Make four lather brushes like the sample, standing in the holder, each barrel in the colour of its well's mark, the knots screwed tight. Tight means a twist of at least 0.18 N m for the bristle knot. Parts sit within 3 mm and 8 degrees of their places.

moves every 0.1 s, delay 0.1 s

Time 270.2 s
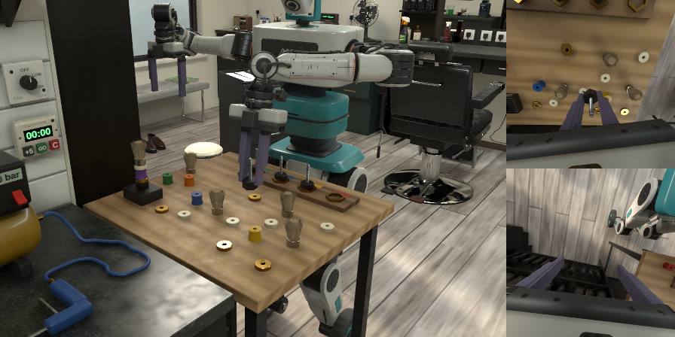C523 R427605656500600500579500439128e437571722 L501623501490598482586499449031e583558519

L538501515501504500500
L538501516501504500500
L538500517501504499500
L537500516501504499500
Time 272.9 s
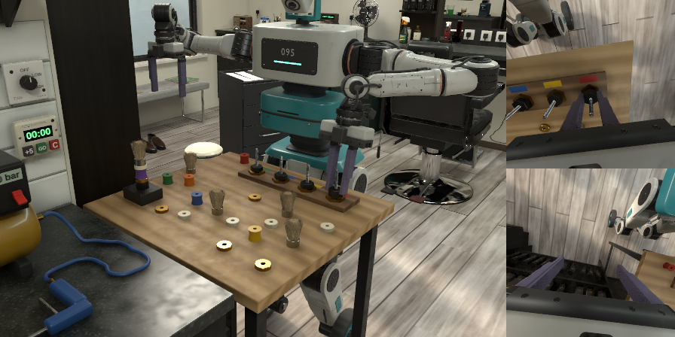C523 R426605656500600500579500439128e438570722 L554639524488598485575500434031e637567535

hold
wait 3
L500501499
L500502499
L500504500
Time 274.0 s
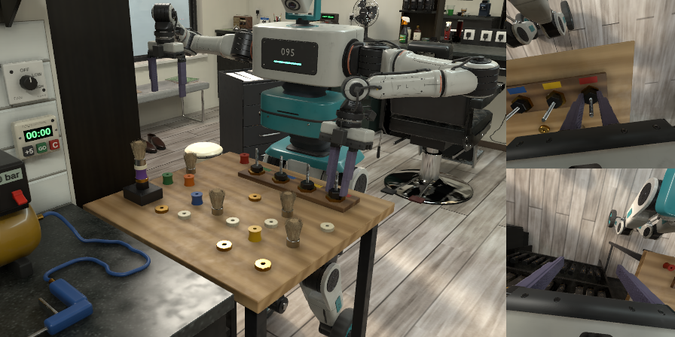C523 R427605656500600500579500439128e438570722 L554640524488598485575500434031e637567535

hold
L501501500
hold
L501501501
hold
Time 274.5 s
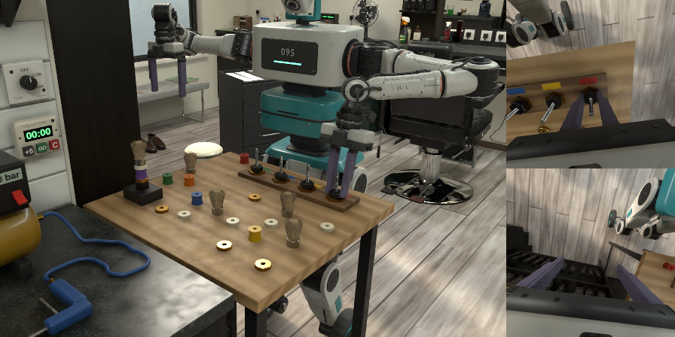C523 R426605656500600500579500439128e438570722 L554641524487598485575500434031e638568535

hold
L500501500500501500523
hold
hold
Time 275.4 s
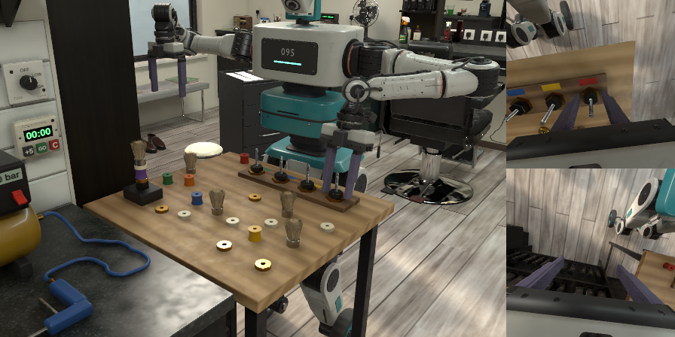C523 R427605656500600500579500439128e438570722 L555641524487598485575500433054e638568535

L500495500
L500489500
L500480500
L500471501
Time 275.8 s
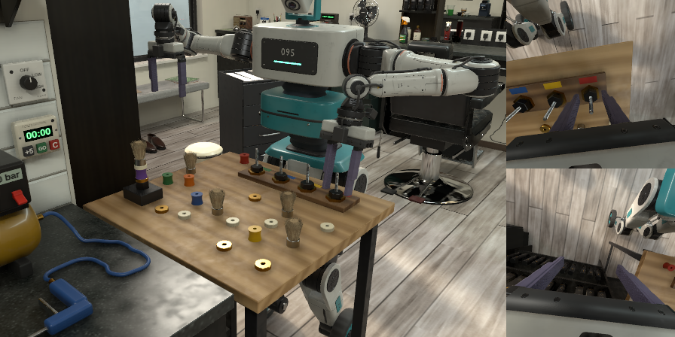C523 R427605656500600500579500439128e438570722 L555638524487598485575500433054e638567535

L499464500
L497462498
L487471490
L476482481500499500505e474489483
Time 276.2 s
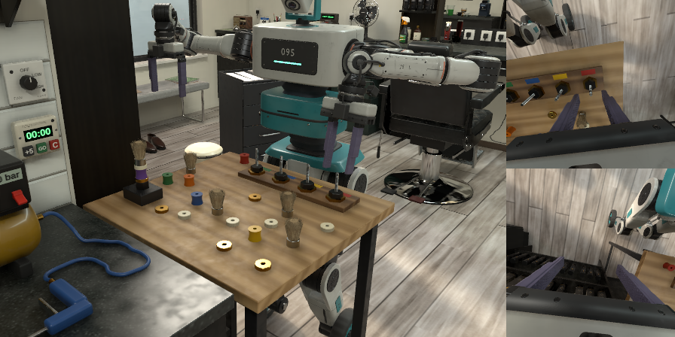C523 R427605656500600500579500439128e438570722 L553622523487598485575500433054e638564535

L469492476e469489481
L467497474
L467500473
L466499471499500501497
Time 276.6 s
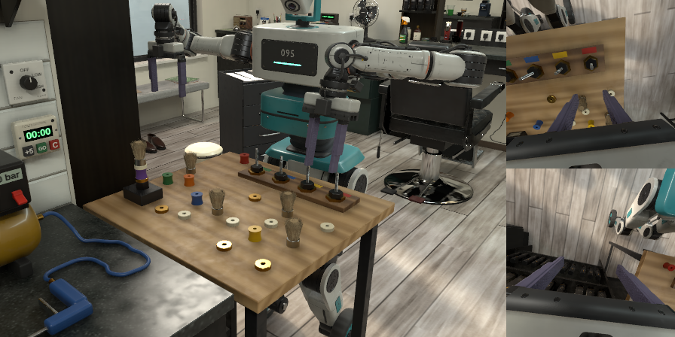C523 R426605656500600500579500439128e437571722 L542619514487598485575500434059e625561527

L466500472
L466501473
L466501472498499501500e465496491
L466500472e466496493
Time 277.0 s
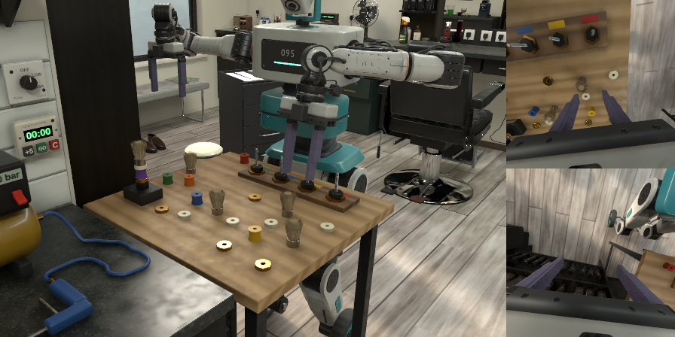C523 R426605656500600500579500439128e437571722 L525619501487598485575500434056e610560521

L465499471e464498495
L465500470e462499497
L465500471498500501500
L466501473
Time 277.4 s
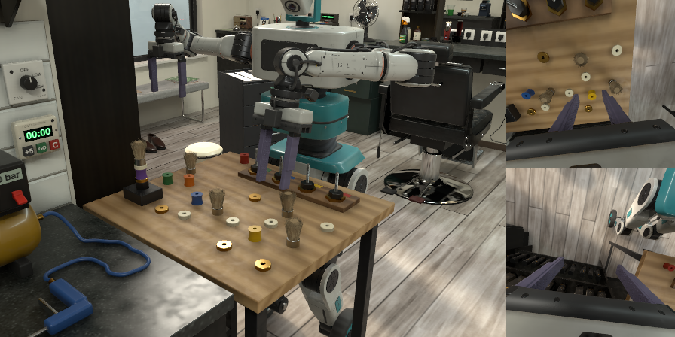C523 R427605656500600500579500439128e437571722 L511619490487598485576500435056e593558519

L467502474
L467501474
L468501474498499501500
L469502474
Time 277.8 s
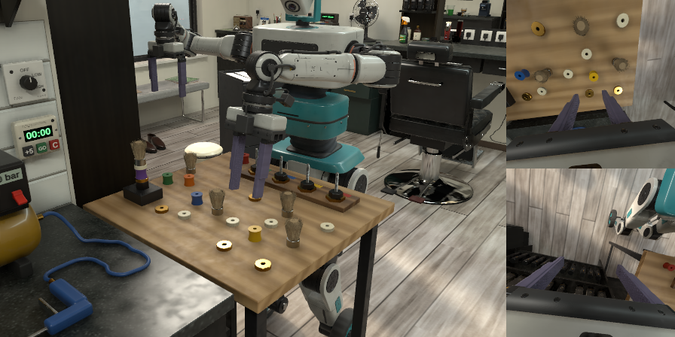C523 R426605656500600500579500439128e437571722 L495619477486598484576500435056e574559520

L474510477
L480521481
L489532487
L497539494
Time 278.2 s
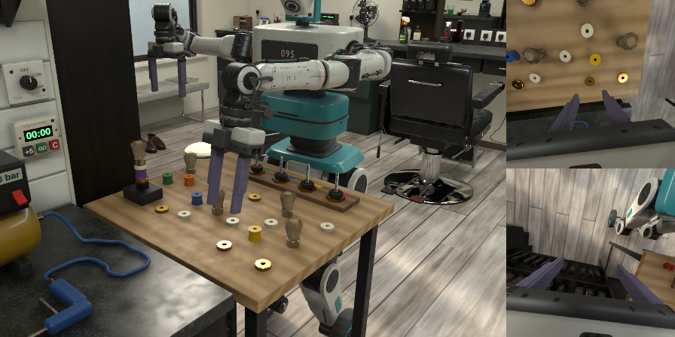C523 R426605656500600500579500439128e437571722 L484625468486598483576500435056e553563528

L501539498499500501500
L501534499e506514497
L499524499
L499516499
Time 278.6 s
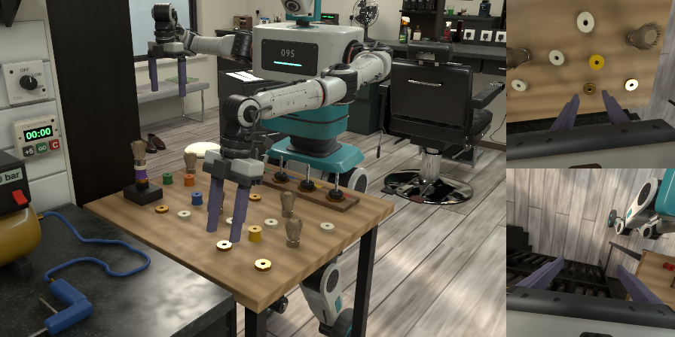C523 R427605655500600500579500439128e437571722 L485641467485597482576500435056e552570528

L499508500
hold
L500500500
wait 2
L500502501
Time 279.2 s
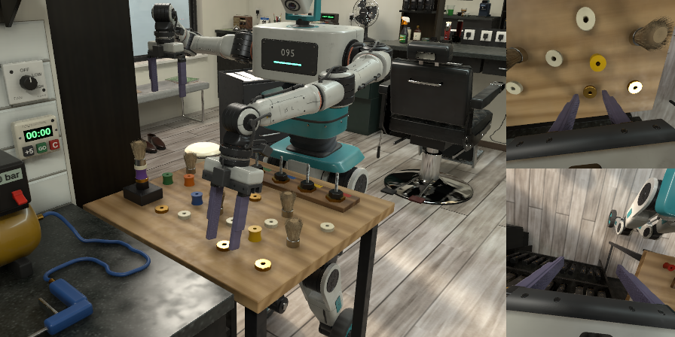C523 R427605656500600500579500439128e437570722 L484644467485597482576500435056e550572529

L500504501
L500505501
L500505501
L501504501
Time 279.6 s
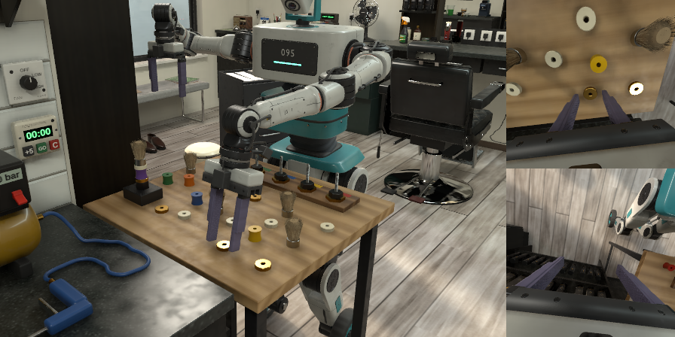C523 R427605656500600500579500439128e437570722 L484645468485597482576500435056e551573529

hold
hold
L500500500500500500460
L500500500500500500460
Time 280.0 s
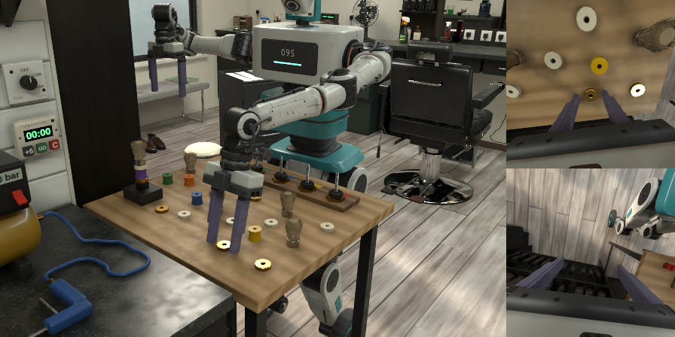C523 R426605656500600500579500439128e437570722 L484646468485597482576500435056e552574528

L500500500500500500460
L500500500500500500460
L500500500500500500490
L500500500500500500490
L500500500500500500490
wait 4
L500494499
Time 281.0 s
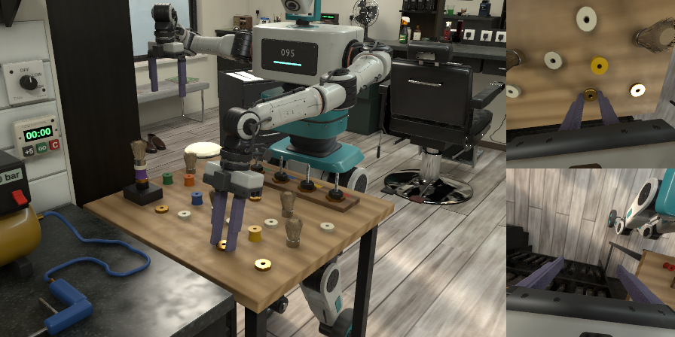C523 R426605656500600500579500439128e437570722 L484646468485597482576500435033e552574528

L500487499
L499477500
L499468500
L501461501
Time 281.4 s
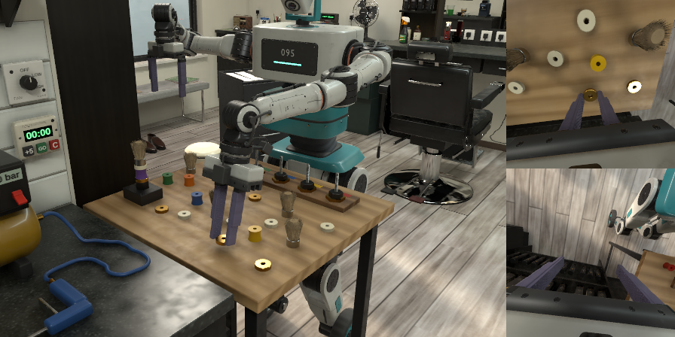C523 R426605656500600500579500439128e437570722 L484643468485597482576500435033e552571528

L503458503
L509463511e524478490
L515472521
L522485529
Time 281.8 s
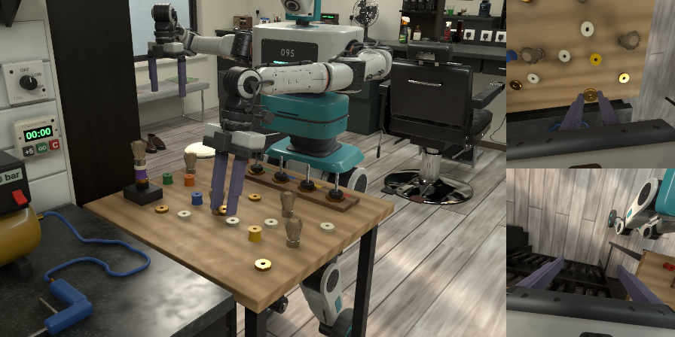C523 R426605656500600500579500439128e437571722 L485625469485597482576500435033e557562525

L526495534
L527500537
L526499538e539496495
L527499539e536495497
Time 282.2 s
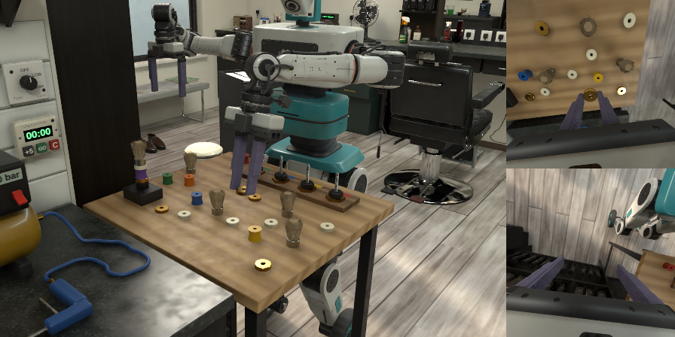C523 R427605656500600500579500439128e437571722 L495620482485597481576499435033e578559519

L529500540501501499500e535498499
L530500540e533498501
L530500540
L529499540
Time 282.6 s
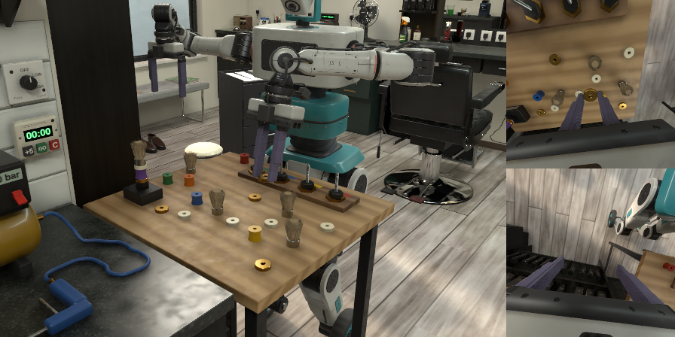C523 R427605656500600500579500439128e437571722 L509619501485597481576499435033e594558519

L529500539
L528501538
L527500538
L528500538e522497506
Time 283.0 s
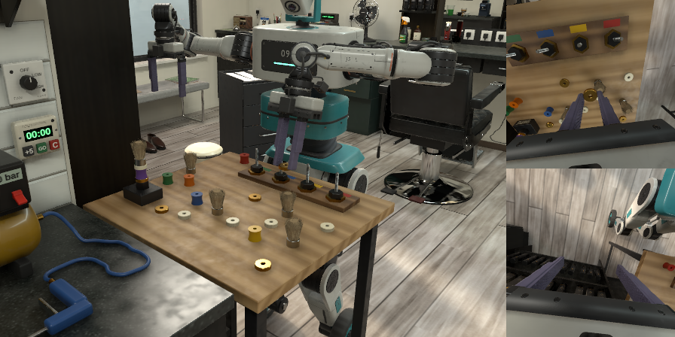C523 R426605656500600500579500439128e437571722 L521619518485597481576499435033e606558521

L528501537501501500500e521497507
L525505533
L520508526
L512511516
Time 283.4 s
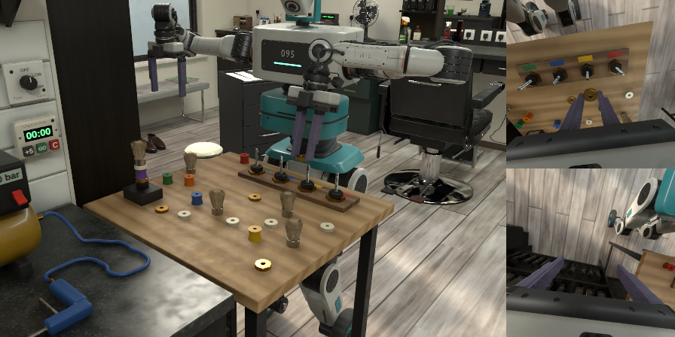C523 R427605656500600500579500439128e437571722 L533619533484597481575499434033e615558523

L504511506501500499500
L501507502
hold
L500500500
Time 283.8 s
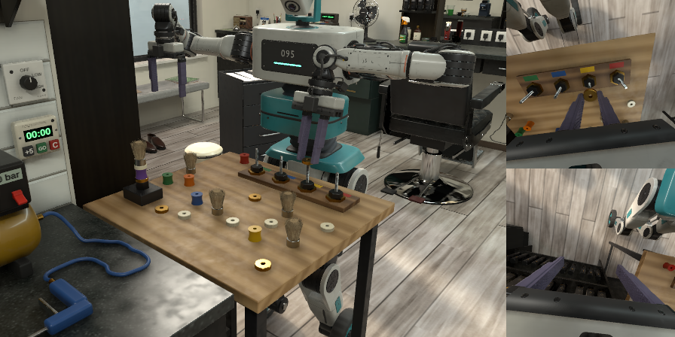C523 R426605656500600500579500439128e437571722 L537624537485597482575499434033e617560524

hold
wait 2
L499500501
L499501501
L500502501
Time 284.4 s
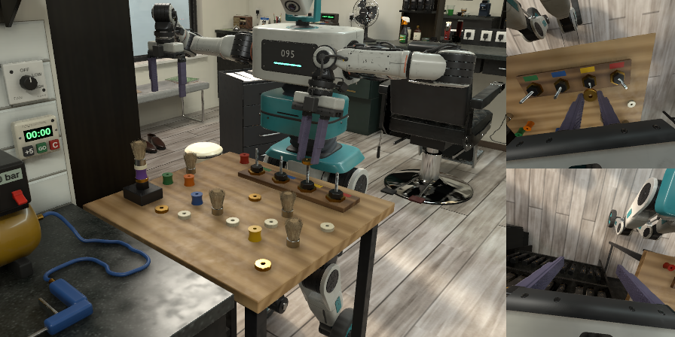C523 R427605656500600500579500439128e437571722 L536624538485597482575499434033e617560524

L500503501
L500503500
L500503500
L501504500
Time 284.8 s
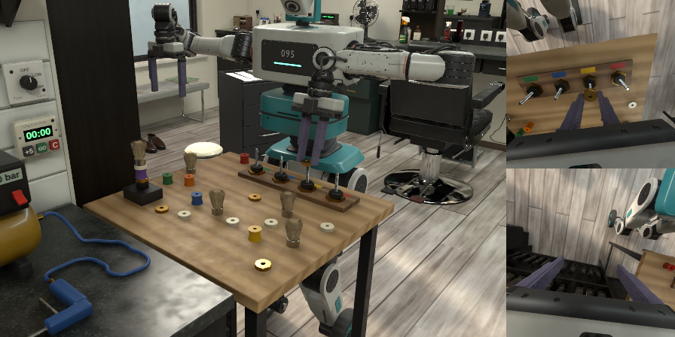C523 R427605656500600500579500439128e437571722 L536625538485597482575499434033e617560523

L501504501
L500503501
hold
hold
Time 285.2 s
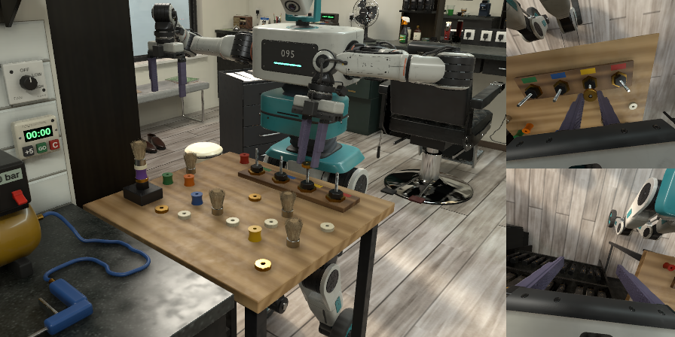C523 R427605656500600500579500439128e437571722 L537626538485597482575499434033e617561523

L500500500
hold
hold
L500503500
L500507500
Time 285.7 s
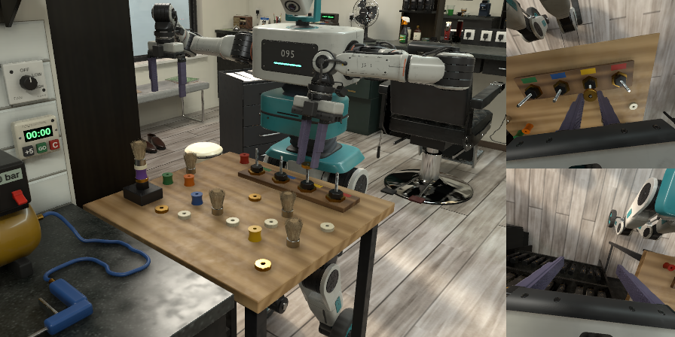C523 R426605656500600500579500439128e437571722 L536627538485597482575499434033e617561523

L500509500
L500510500
L501512500
L501513500
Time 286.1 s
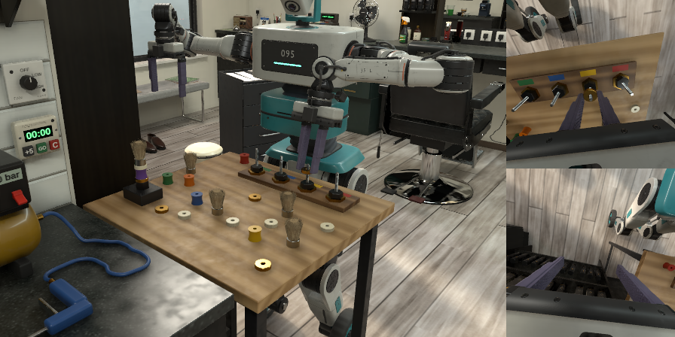C523 R426605656500600500579500439128e437571722 L536631538485597482575499434033e617563523

L501513499
L500512499
L500510500
L500507500
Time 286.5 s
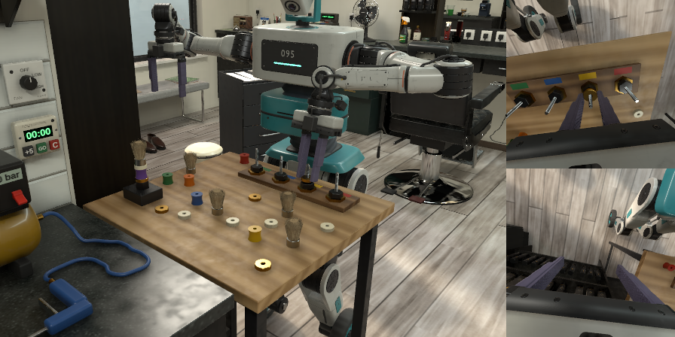C523 R427605656500600500579500439128e437571722 L537637538485597482575499434033e617565523

L500504500
hold
hold
L500502500500500500523
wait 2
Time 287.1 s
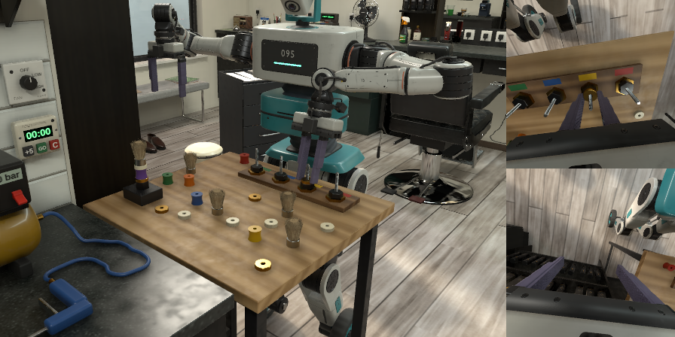C523 R427605656500600500579500439128e437571722 L537638538485597482575499434033e617566523

hold
hold
hold
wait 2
L500495500
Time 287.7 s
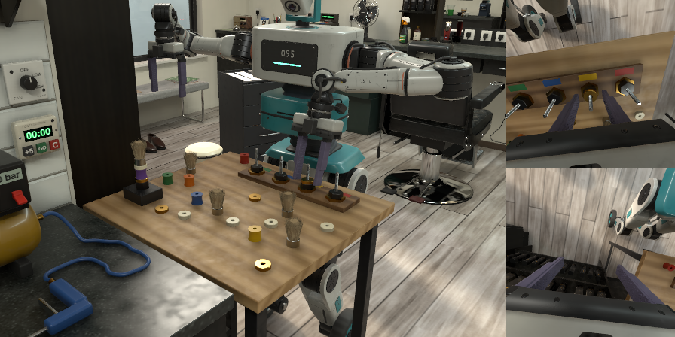C523 R426605656500600500579500439128e437571722 L537638538485597482575499434056e617566523

L500489500
L500481499e501488501
L499473499
L498467495
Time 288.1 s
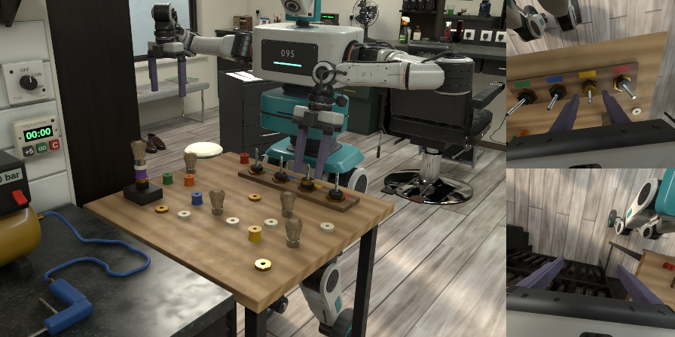C523 R426605656500600500579500439128e437571722 L537632537485597482575499434056e617564523

L497466488
L492477475500498500500
L488490465500497500500
L486497460499497500500
